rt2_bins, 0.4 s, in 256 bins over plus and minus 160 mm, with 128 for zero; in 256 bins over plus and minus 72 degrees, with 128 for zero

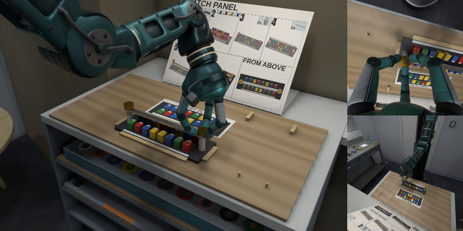R 425 -291 73, 0 1 -100, 71 71 0, 21, tips 0 -19 151, 16 9 151, -16 9 152. Base. Camera -177 -289 464, 86 9 -51, 10 -99 0

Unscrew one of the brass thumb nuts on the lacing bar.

0 128 128 128 128 128 211 247 128 135 123 119 123 122 137 123 121 128 128 128
